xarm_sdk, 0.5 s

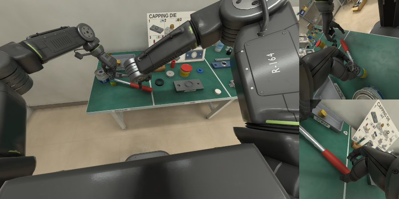R 498 -20 81, 0 0 -100, 93 -35 0, 51, tips 12 7 105, 19 71 105, 6 71 105, -9 34 55, -18 33 50. L 577 148 96, 6 14 -99, 37 92 15, 19, tips 13 -16 104, 13 -57 105, 5 -37 53, -8 -36 47, -18 -35 43. Base. Camera 124 -9 492, 54 -7 -84, -13 -99 0
right.set_servo_cartesian([498.0, -20.4, 80.9, 179.8, 0.0, 69.2])
right.set_gripper_position(541)
right.move_thumb(12.4, 7.3, 104.7)
right.move_index(19.4, 71.2, 105.3)
right.move_middle(5.7, 71.3, 105.1)
right.move_ring(-8.8, 34.3, 55.3)
right.move_little(-17.7, 33.3, 49.6)
left.set_servo_cartesian([577.4, 147.7, 96.2, 171.1, 0.1, 157.9])
left.set_gripper_position(200)
left.move_thumb(12.8, -15.9, 104.2)
left.move_index(12.7, -57.5, 105.2)
left.move_middle(5.3, -37.5, 52.7)
left.move_ring(-8.5, -35.8, 46.9)
left.move_little(-18.2, -34.9, 43.0)
base.move(0.0, 0.0, 0.0)

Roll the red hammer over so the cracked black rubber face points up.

right.set_servo_cartesian([511.8, -21.1, 61.0, 179.8, 0.0, 69.2])
right.set_gripper_position(527)
right.move_thumb(12.4, 9.8, 104.7)
right.move_index(19.3, 70.2, 105.3)
right.move_middle(5.7, 70.3, 105.1)
right.move_little(-18.3, 33.3, 49.2)
left.set_servo_cartesian([577.7, 148.0, 96.1, 171.0, 0.2, 157.8])
left.set_gripper_position(39)
left.move_thumb(12.8, -30.7, 101.2)
left.move_index(14.7, -42.8, 100.5)
left.move_middle(5.3, -37.5, 52.6)
left.move_ring(-8.6, -35.1, 47.2)
left.move_little(-17.7, -34.4, 43.1)
base.move(0.2, 0.1, 0.0)
